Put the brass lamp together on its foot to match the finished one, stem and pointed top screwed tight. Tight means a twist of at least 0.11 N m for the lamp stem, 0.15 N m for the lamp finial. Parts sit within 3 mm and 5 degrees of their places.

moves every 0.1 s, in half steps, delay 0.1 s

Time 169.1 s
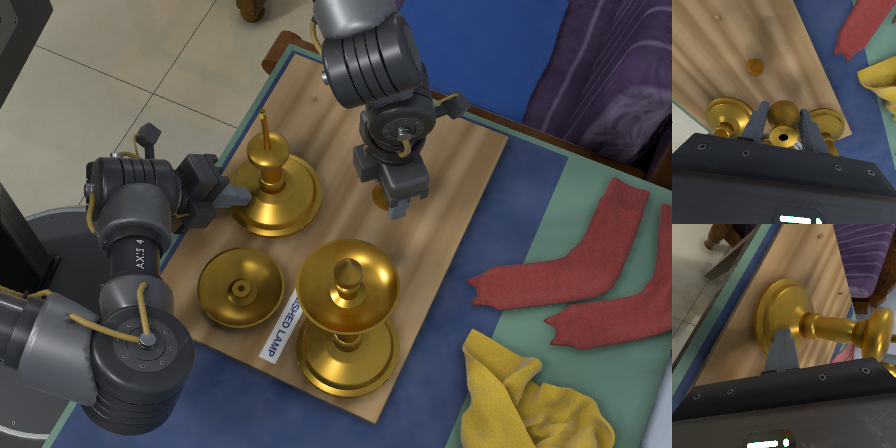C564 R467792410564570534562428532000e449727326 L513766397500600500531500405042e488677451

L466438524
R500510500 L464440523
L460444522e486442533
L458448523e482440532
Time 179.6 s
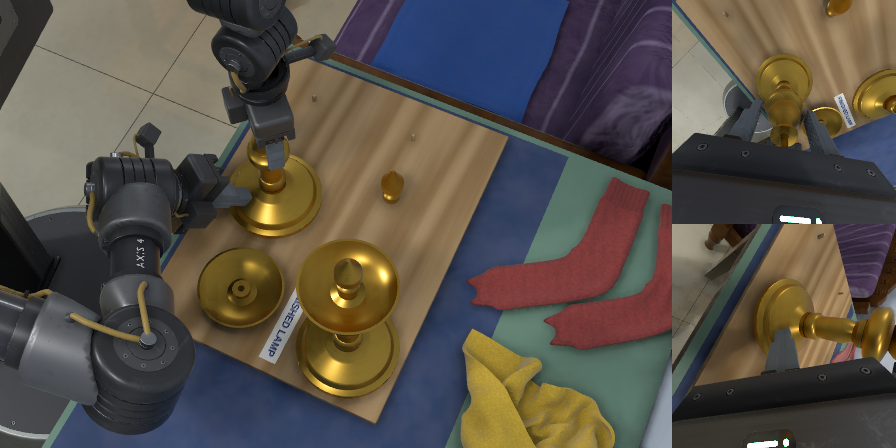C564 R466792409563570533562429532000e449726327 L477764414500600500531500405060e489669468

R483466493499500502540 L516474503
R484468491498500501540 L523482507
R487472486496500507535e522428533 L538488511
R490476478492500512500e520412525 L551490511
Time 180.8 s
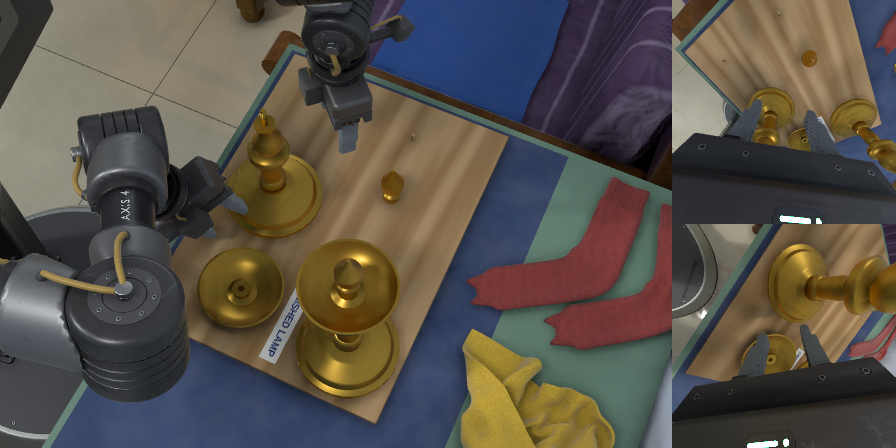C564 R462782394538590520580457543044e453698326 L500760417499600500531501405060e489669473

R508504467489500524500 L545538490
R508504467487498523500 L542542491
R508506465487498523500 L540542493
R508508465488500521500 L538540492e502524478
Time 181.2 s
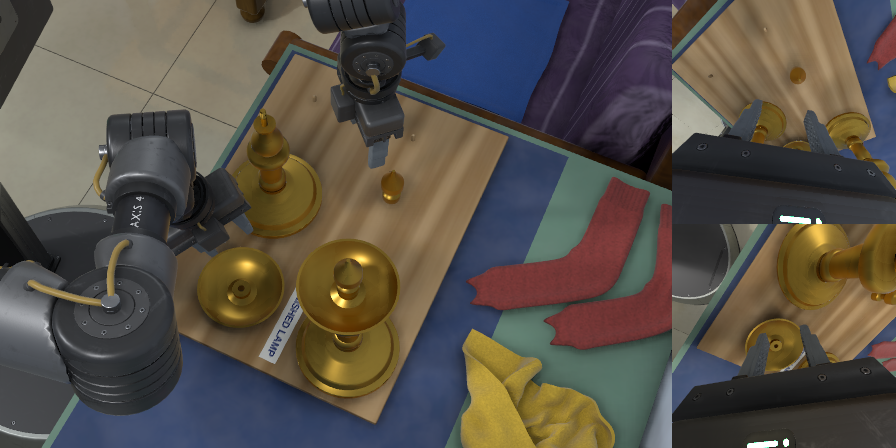C564 R463782388522597512585475546044e451695323 L509768415499600500531501405060e491675468

R507510462488500521500e499486498 L533540493
R506508464489500522500e500476506 L527540493
R506506471491500518500 L520538497
R505506476492500514500e502480509 L513534498
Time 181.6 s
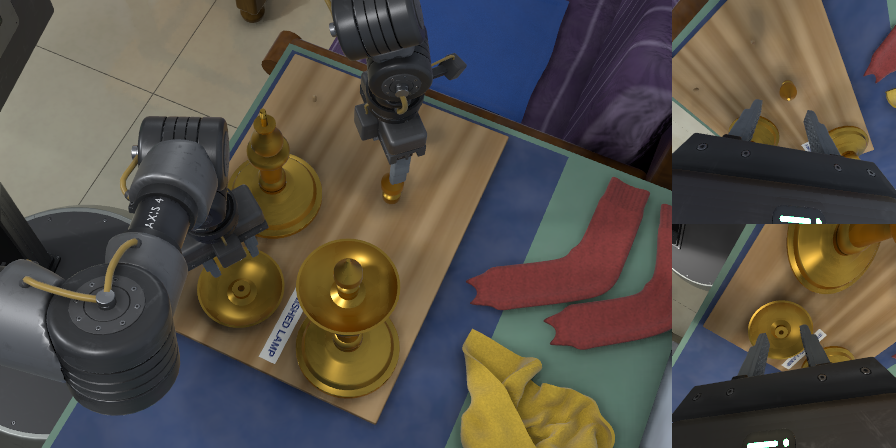C564 R465784381507600504588492547044e451692323 L516776413499600500531501405060e491680464

R503506482493500508500 L509526498
R503502488496500505500 L505516497
R500500494499500504500 L502506499
hold
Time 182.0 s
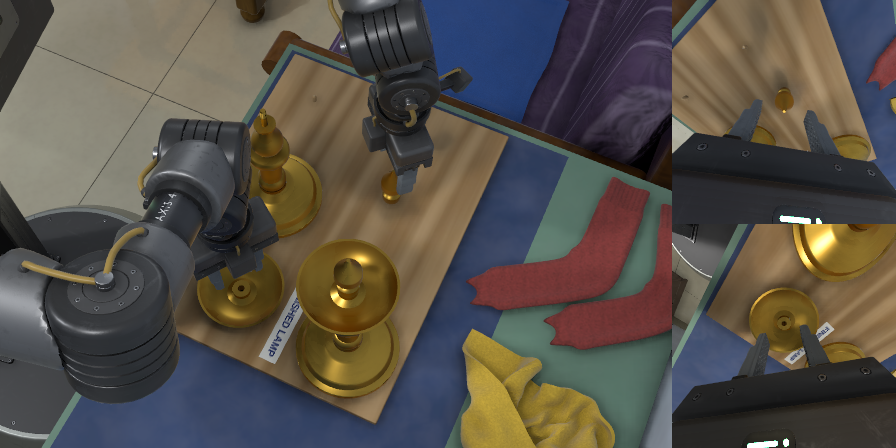C564 R466785377500600500588500547044e451690324 L518781413499600500531501405060e492684462

R500500500
hold
hold
hold
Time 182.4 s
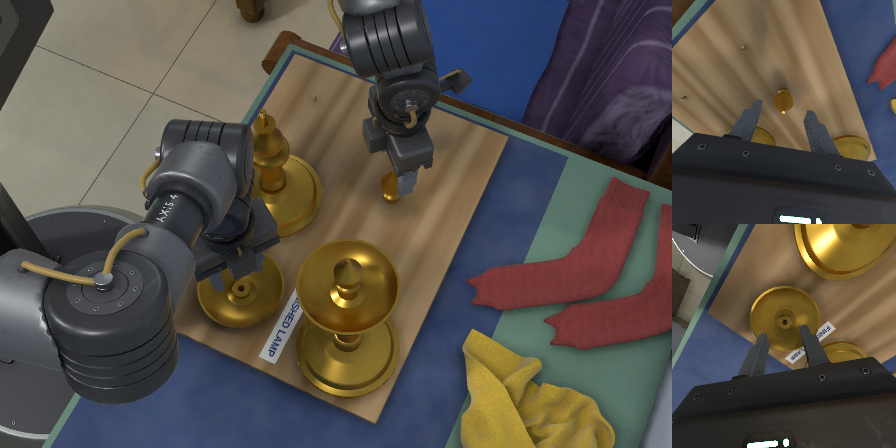C564 R466785377499600500588501547044e451690324 L518781413500600500531500405060e492685462

hold
hold
hold
L498498501
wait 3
R500506500500500500492 L501508498500500500486
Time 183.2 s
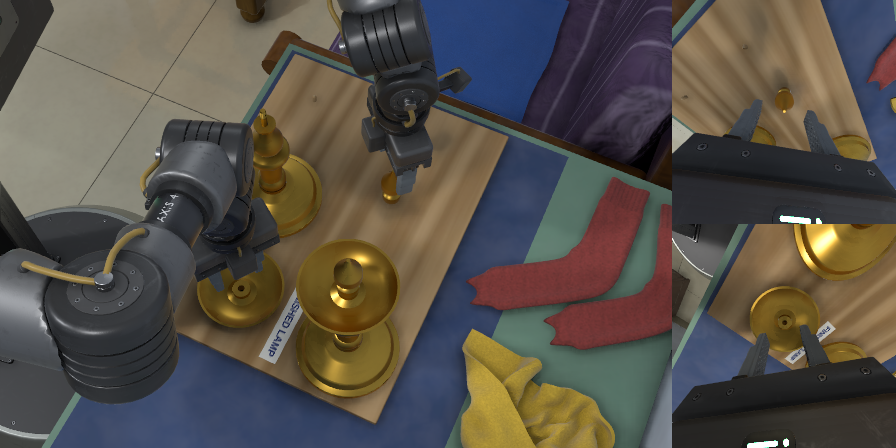C564 R466785377499600500588501547044e451690324 L517781413500600500531500405060e492684462

R502514501 L499516498
R502522501 L496526499
R502528501501500498500 L496532499
R502532501 L498538501
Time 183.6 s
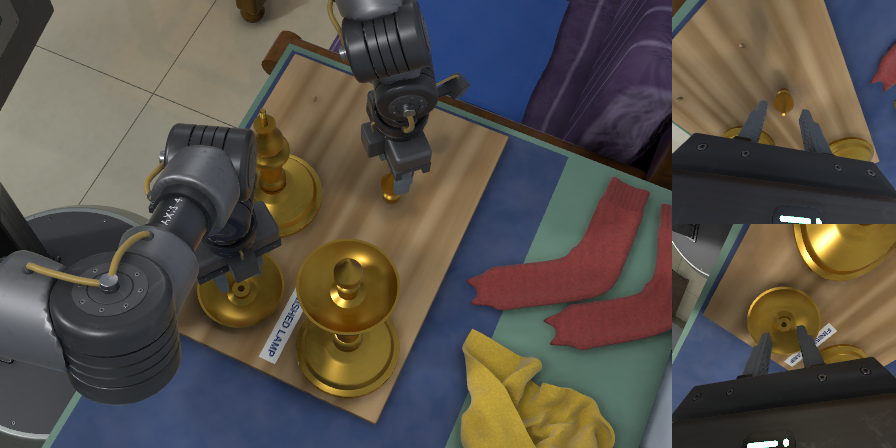C564 R466788377499600500588501547036e452692324 L517785413500600500531500405046e492686462

R502532501 L498538501
R501532498 L498536501498498499500
R501528498 L498534499
R498524499 L498530499
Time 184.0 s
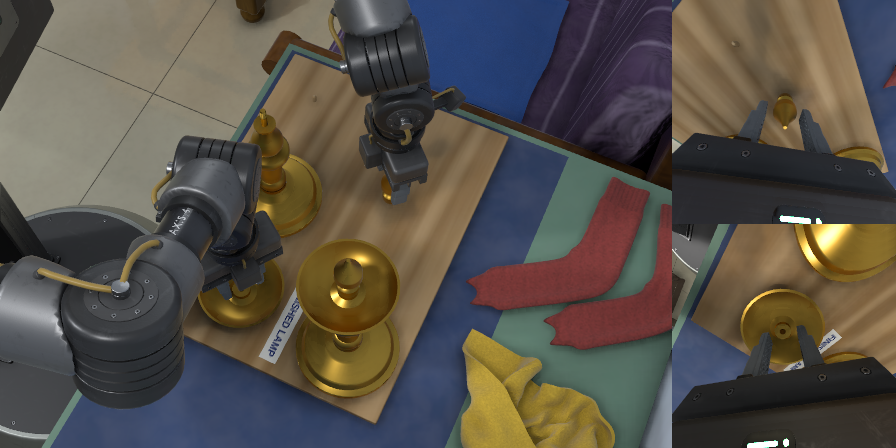C564 R466794377500600500588500547036e452696325 L517792413500600500532500405046e493691461

R498518501 L498522499
R500510500 L500512500
hold
R500500500
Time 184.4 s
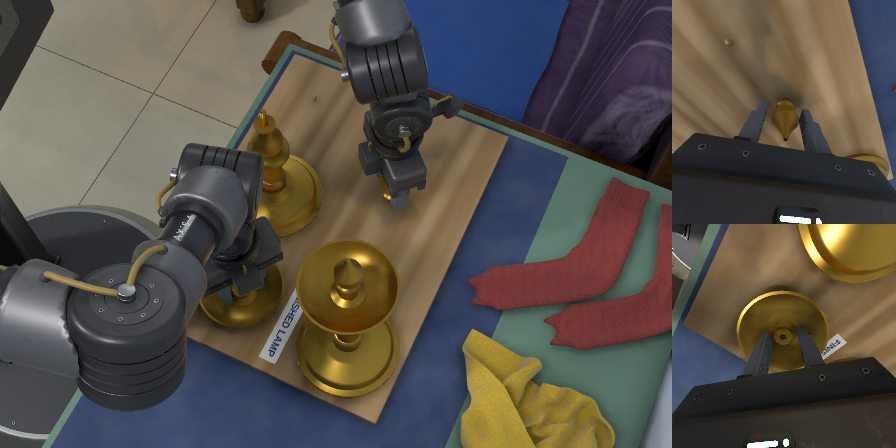C564 R466798377500600500588500547036e452699325 L517796413500600500532500405046e493695461

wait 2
R499502502501502498500 L501498498501500498500
R499502502501502498464 L501498498502500499460
L501500498502500499460
R498500499 L501500498500500500460
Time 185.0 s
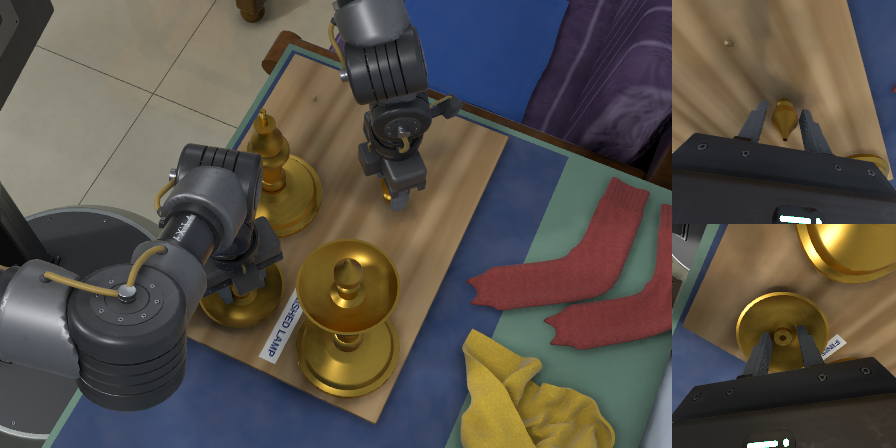C564 R466798377501600500588499547036e452700325 L517796413500600500532500405039e493695460

L500500500500500500468
hold
hold
hold
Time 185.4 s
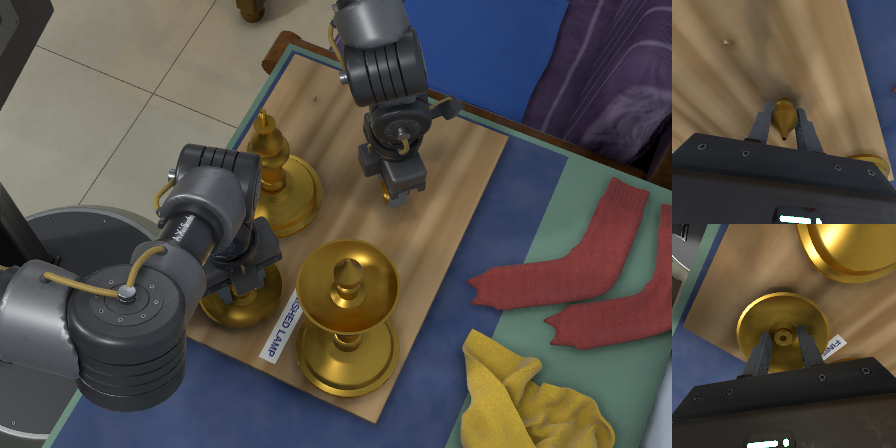C564 R466798377500600500588500547033e452699325 L517796412500600500532500405031e493695460

hold
hold
hold
hold
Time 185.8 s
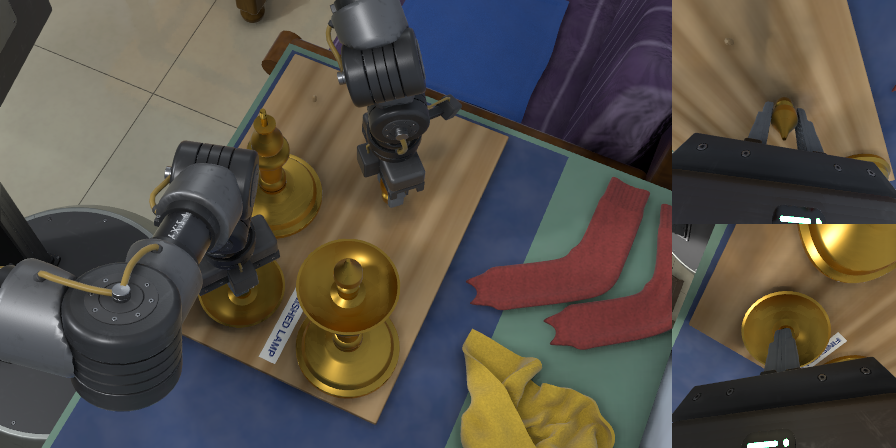C564 R465796377500600500588500547000e452699325 L517796412501600501532500405031e493695460

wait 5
L506500500
hold
hold
hold
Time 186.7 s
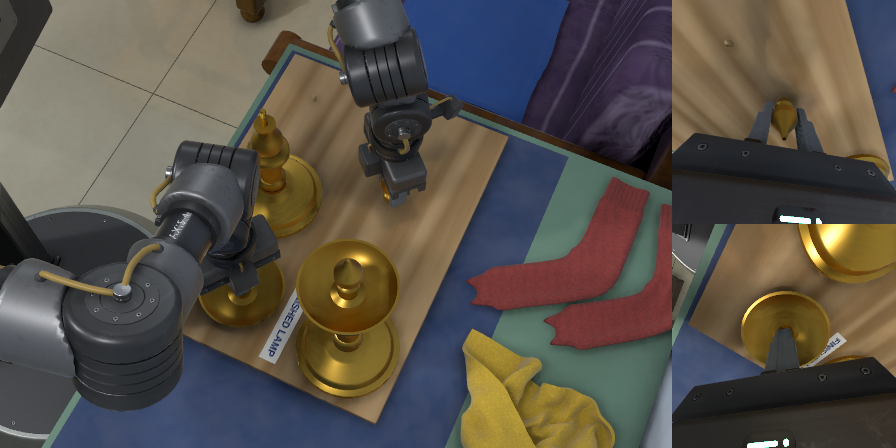C564 R465796377500600500588500547000e452699325 L517796413501600500532500405031e493695460

R504504501
R503498503501500498540
R503496503
R501494502
hold
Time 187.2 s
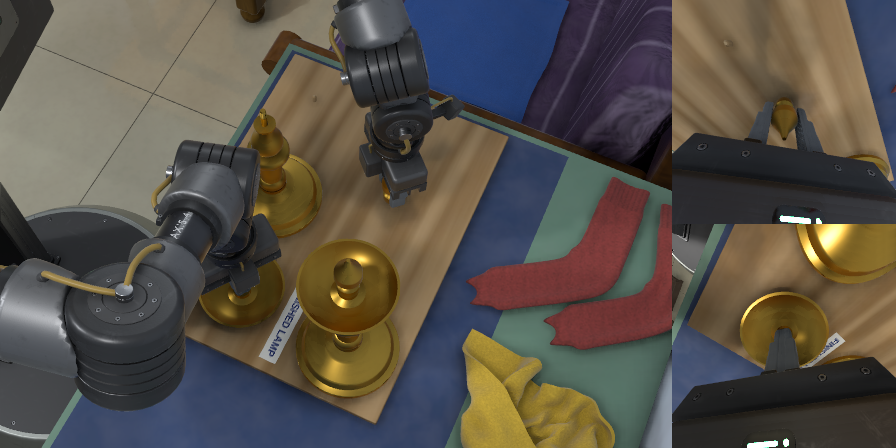C564 R466796377500600500588500547000e452698325 L517796413500600501532500405031e493695460

hold
R500504500
R500510500
R500512500
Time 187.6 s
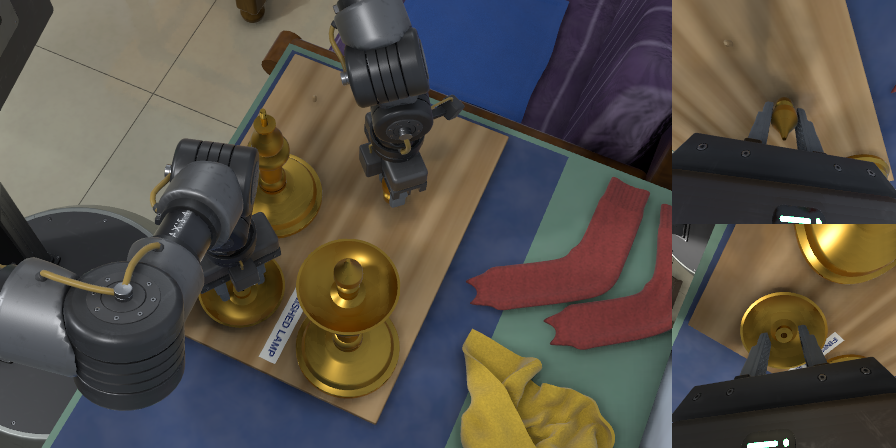C564 R466796377501600500588499547040e452698325 L517796413500600500532500405031e493695460

R501510498
hold
hold
hold
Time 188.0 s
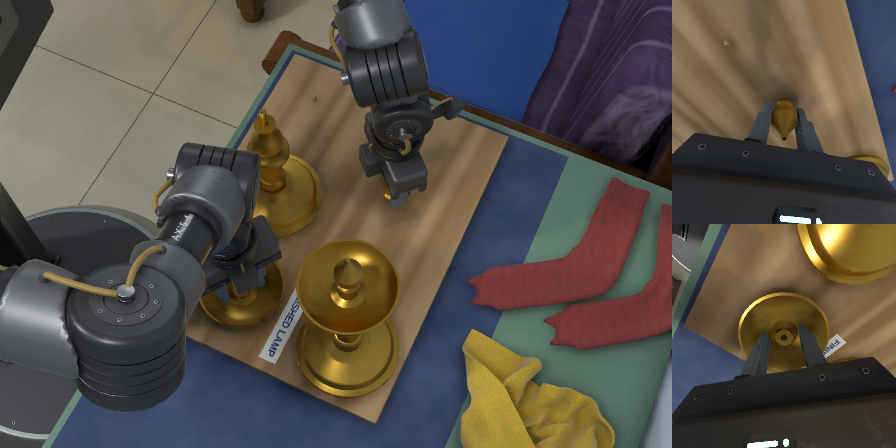C564 R466797377501600500588499547040e452699325 L517796413500600501532500405031e493695460

R500500500500500500497
hold
hold
R500500500500500500497
hold
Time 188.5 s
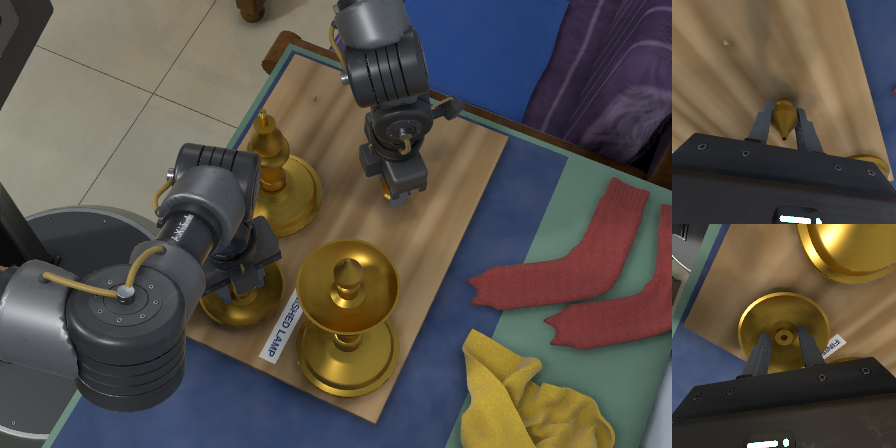C564 R466797377501600500588499547037e452699325 L517796413500600501532500405031e493695460

R500500500500500500497
hold
R500500500500500500497
hold
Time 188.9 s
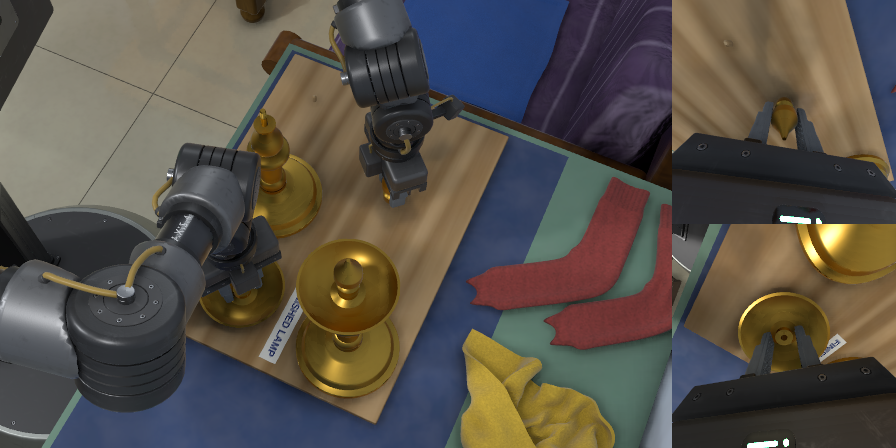C564 R466797377501600500588499547031e452699325 L517796413500600501532500405031e493695460

R500502500500500500497
hold
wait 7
R500500500499500502506
R498498499
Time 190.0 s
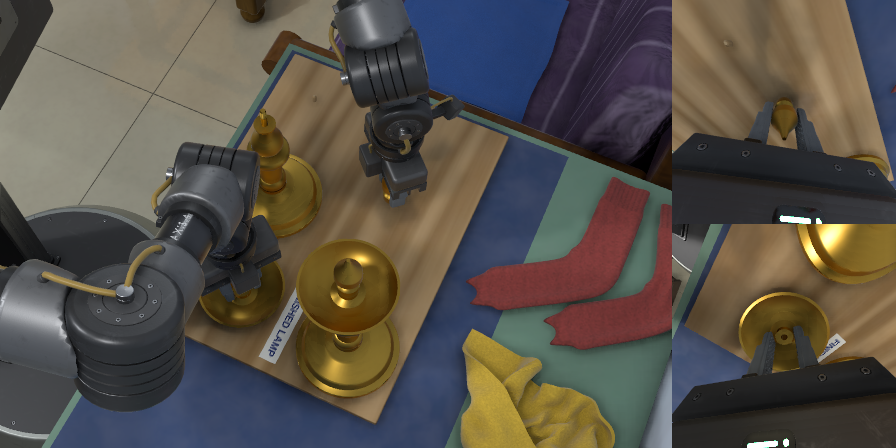C564 R466797377501600500588499547028e452699325 L517796413500600501532500405031e493695460

R498492499499502502500
R498486499500504500500
R498478499500506500500
R498476499501508498500
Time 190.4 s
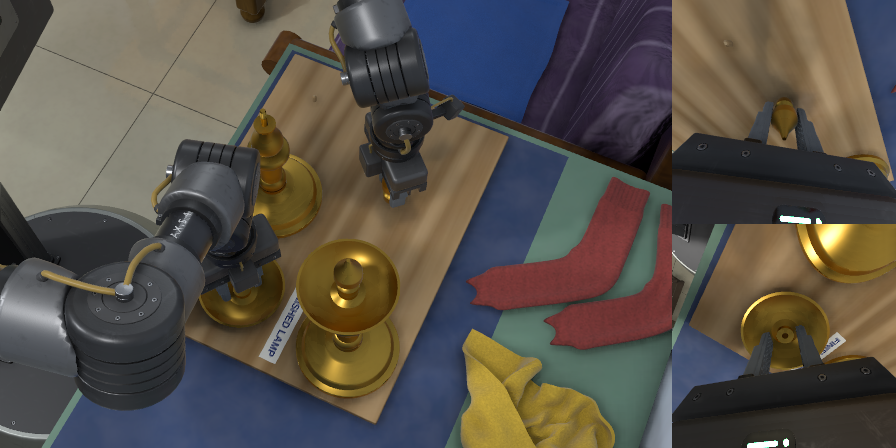C564 R466796377500600500589500546034e452698325 L517796412500600501532500405031e493695460

R498474499502510499500
R498478499502512499478
R497484497502514499500
R497488497503516497500
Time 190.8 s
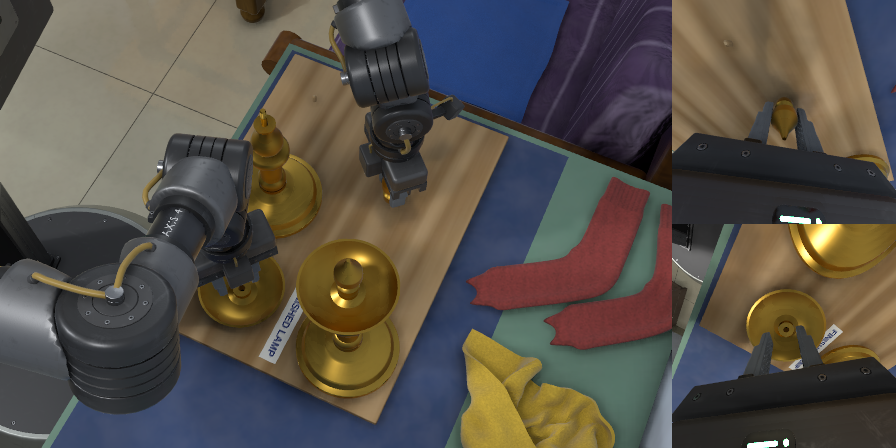C564 R465790377501600501592499539029e451695323 L517796412500600501532500405031e493695460

R497492497503520497500
R497494497504524495500
R495496496506526495500
R493496496507528496500
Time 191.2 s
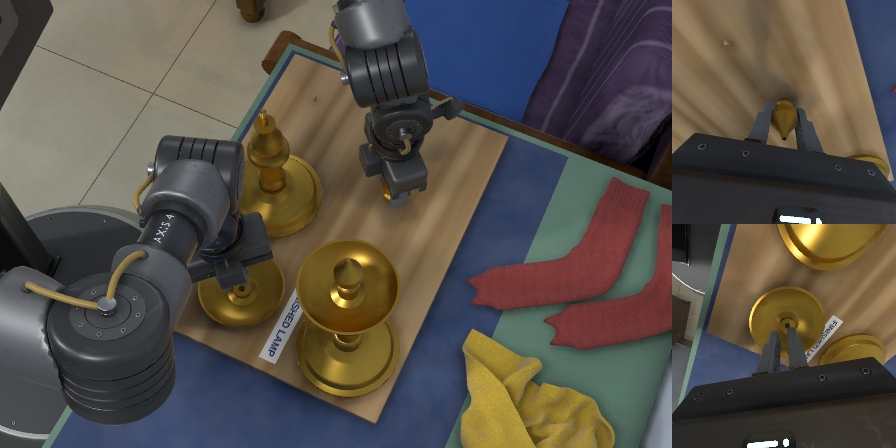C564 R464789376504600503597495525012e450695319 L517796412500600501532500405031e493695460

R495494494508530494500
R493494496508532494500
R493496496510534495500e490500478
R493498496510536495500
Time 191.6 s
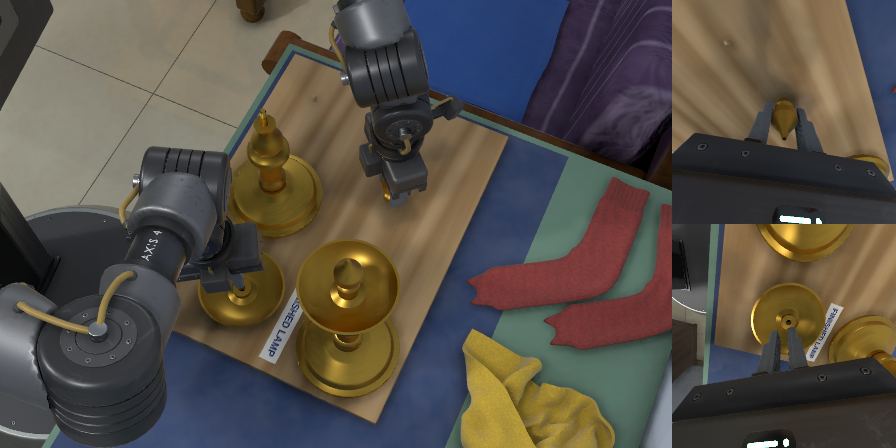C564 R463788375509599507599491504012e448696315 L517796412500600501532500405031e493695460

R493496494512538495500
R495496494512538495500
R493496494514538496500
R492498493514538496500
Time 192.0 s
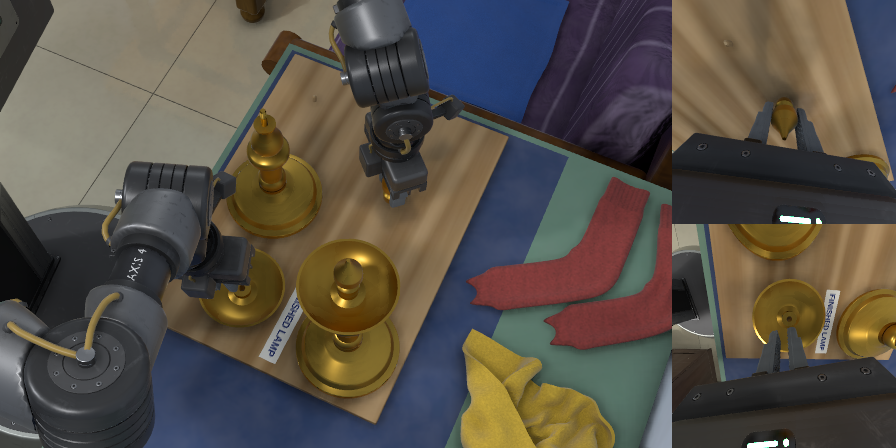C564 R462787374514598511597488481012e446696311 L517796412500600501532500405031e493695460

R492498493516538496500
R493498494516538496500
R495498494516538496500
R495498496518538497500
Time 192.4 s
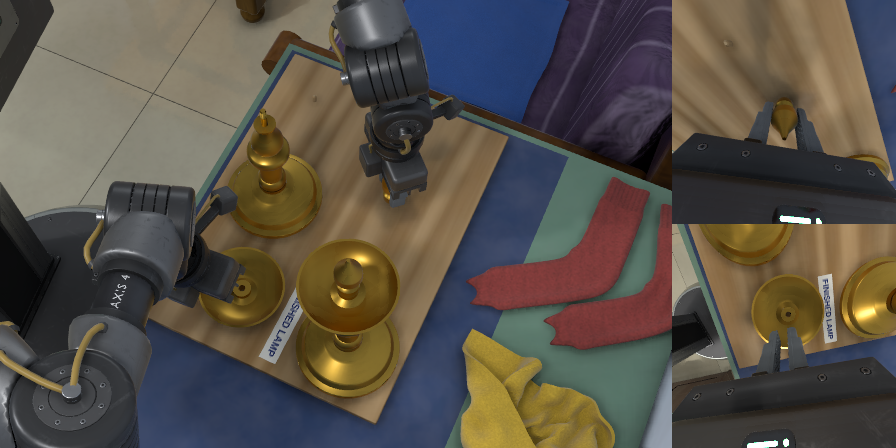C564 R460786373521596517587489452012e442700303 L517796412500600501532501405031e493695460

R495496496517538499500
R495496496517536499500
R495496494517536499500
R495498496517534499500
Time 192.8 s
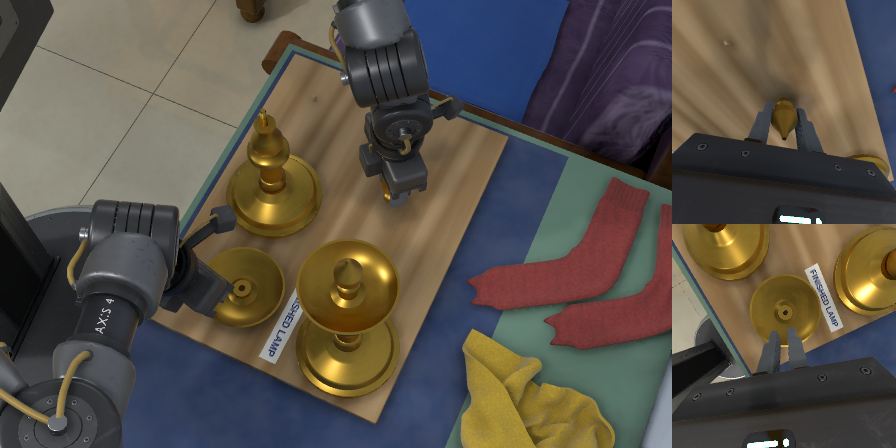C564 R459786372527594521574494433012e440702299 L517796412500600501532500405031e493695460

R495500496519534499500
R495500496519532499500
R495500494520534502500
R495500496520534502500
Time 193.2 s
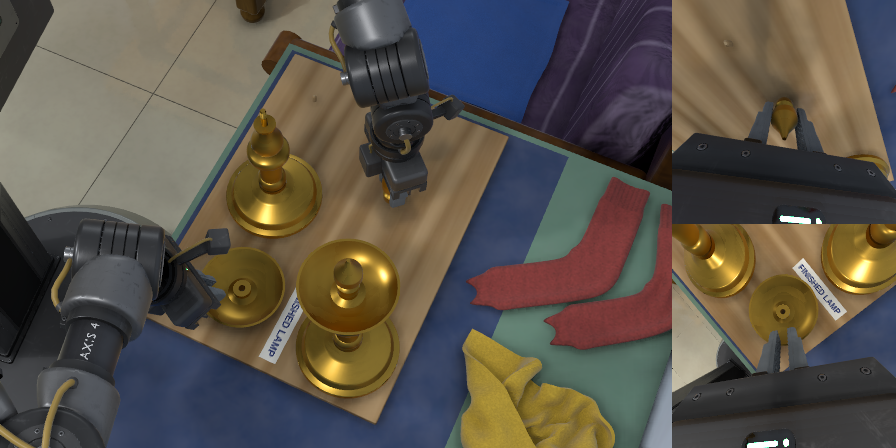C564 R458786371533591526557503418012e436705294 L517796412500600501532500405031e493695460

R495500494520534502500e477516472
R497502495523534500500
R497502495523534500500
R495502494522532502500
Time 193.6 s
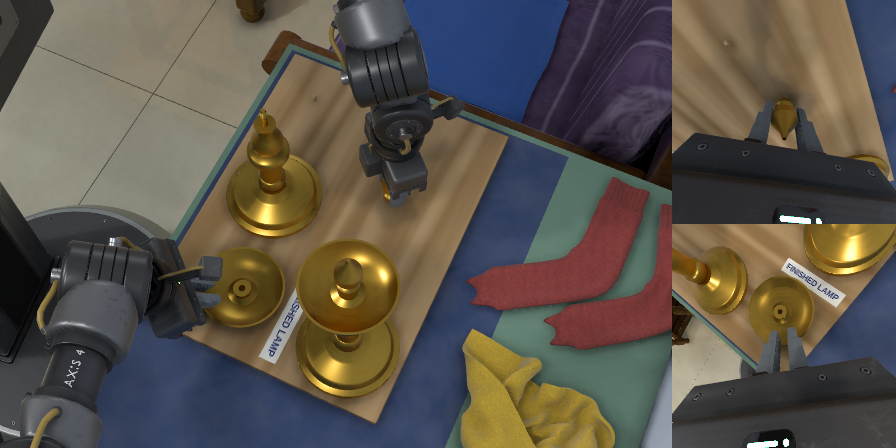C564 R457786370539587531533518407012e430711288 L517796412500600500532500405031e493695460

R497500497524532503500
R497502497524532503500
R497504497526532503500
R495504496526530503500
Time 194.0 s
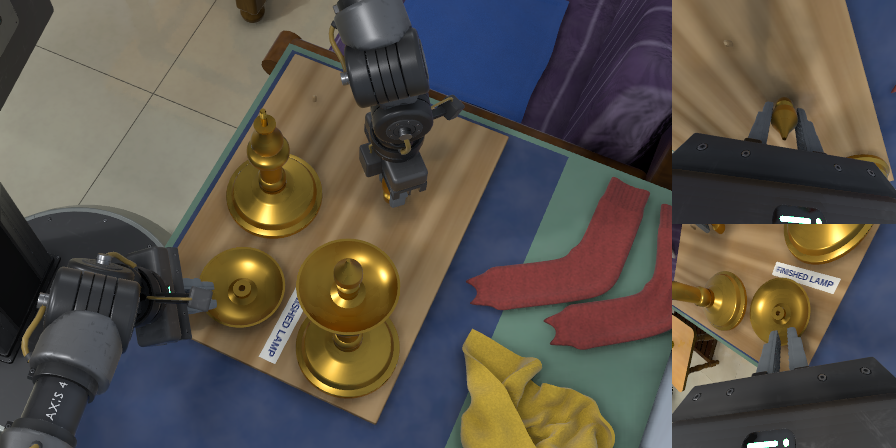C564 R457786370545582535512533406012e423717282 L517796412500600501532500405031e493695460

R495502496524528503500
R497500497524528505500
R497502497524528505500
R496504499526526505500e456528479
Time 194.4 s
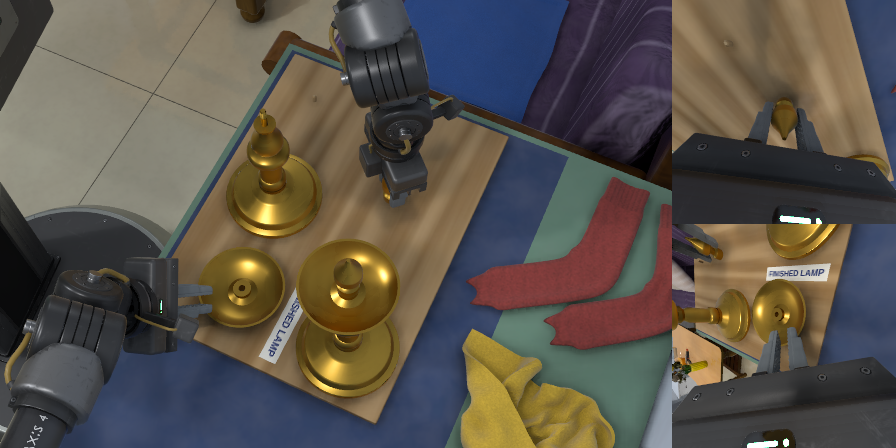C564 R456787369550577539493549413012e415723278 L517796412500600501532501405031e493695460

R494504498526524505500
R495504496524524505500
R495506496524524505500
R495508494523524507500
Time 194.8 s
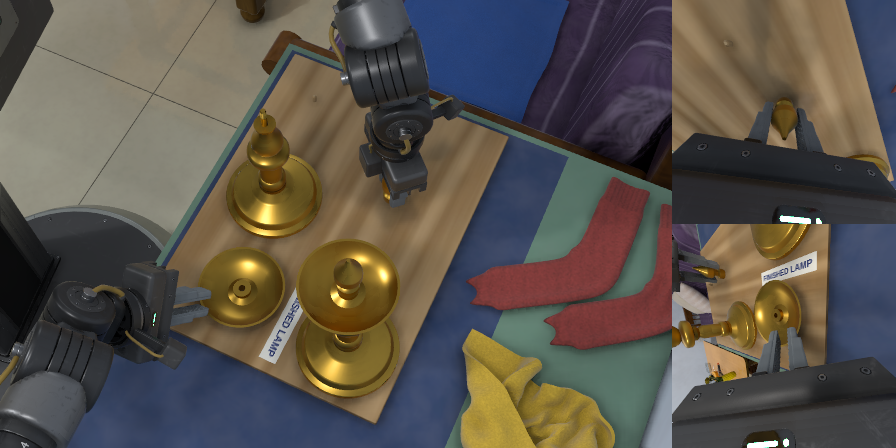C564 R455788368554573542477561425012e406729274 L517796412500600501532501405031e493695460

R497510495523522507500
R497510497523520507500
R495514496523520507500
R495514496521520506500
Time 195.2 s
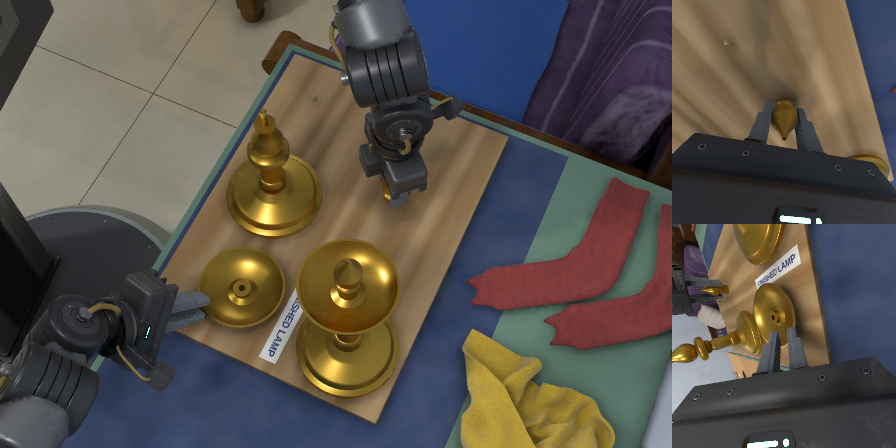C564 R454790367557569545463571440012e397735272 L517796412500600501532501405031e493695460

R497514497521518506500
R496512499519516506500
R496510499515514504500
R496508499512510503500
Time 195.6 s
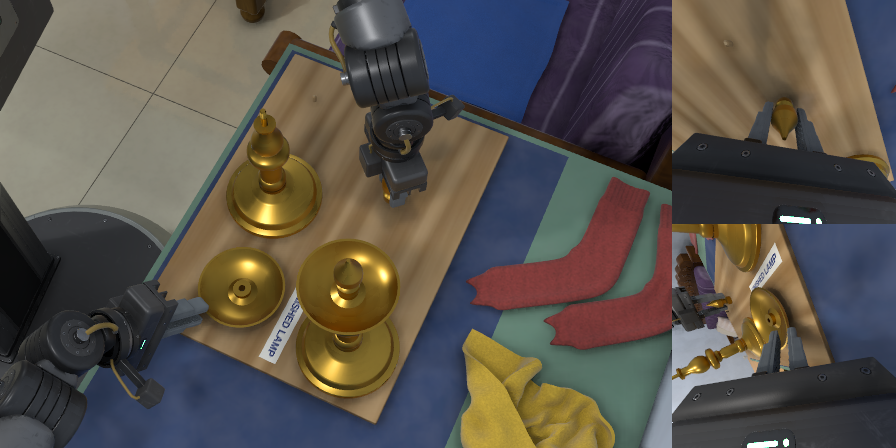C564 R453792367560565547453576455012e391739272 L517796412500600501532501405031e493695460

R498504499508506502500
R500502500506504502500
R500500500
hold
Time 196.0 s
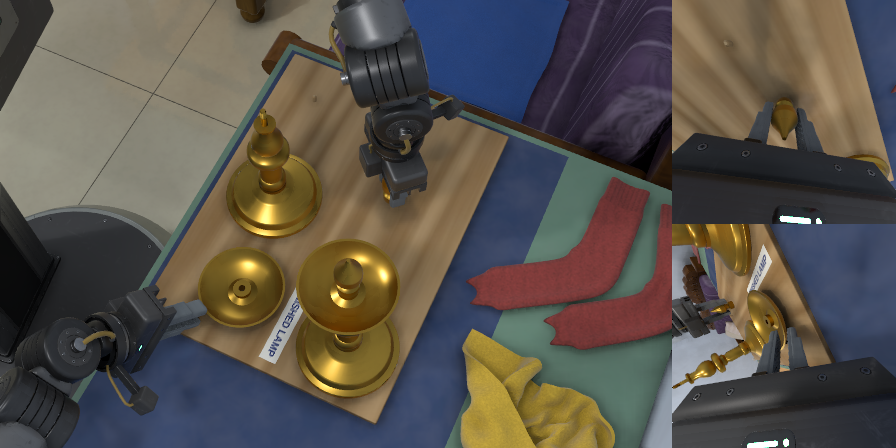C564 R453793367561563548451577460012e389740272 L517796412500600501532501405031e493695460

hold
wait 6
R504502501
R506504500
R508506500
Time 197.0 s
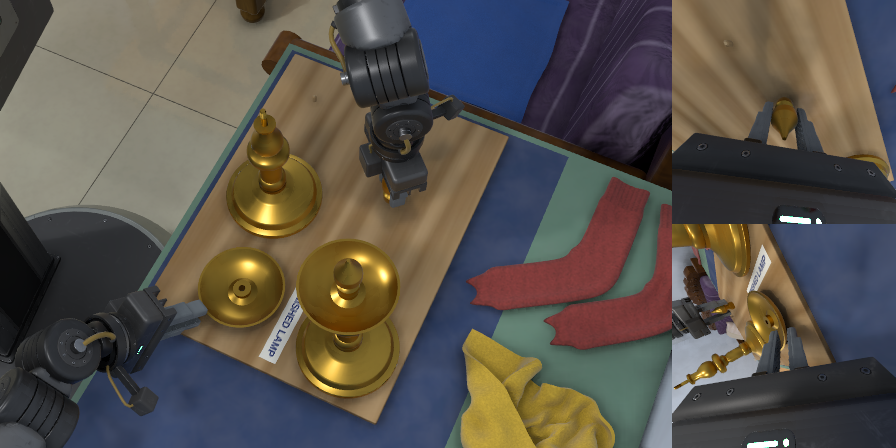C564 R453793367561563548450577461012e389741272 L517796412500600501532500405031e493695460

R508506502
R509506505
R508506507
R508506507
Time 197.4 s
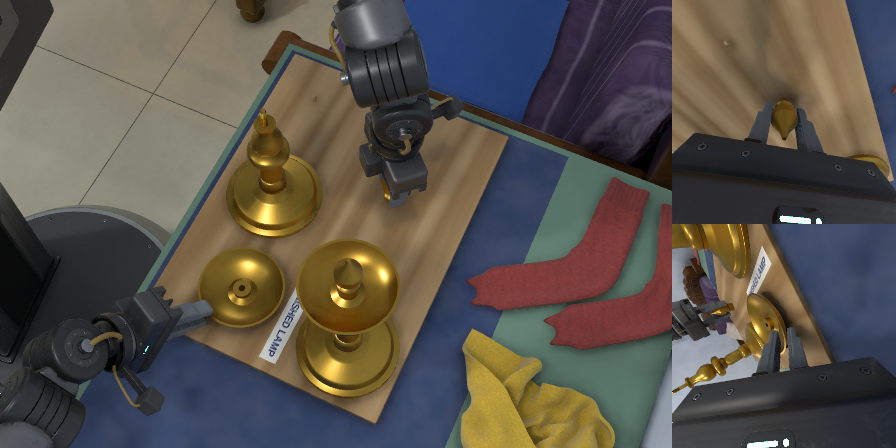C564 R455795367561563548450577461012e390742273 L517796412500600501532500405031e493695460

R507506506
R507506506
R507506506
R509506505
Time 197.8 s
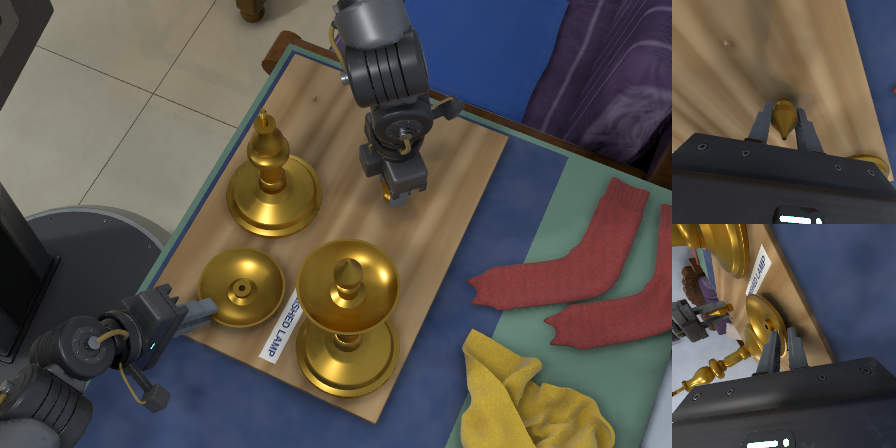C564 R456796369561563548450577461012e391743273 L517796412500600501532500405031e493695460

R509508505
R507506504
R505504504
R503502503
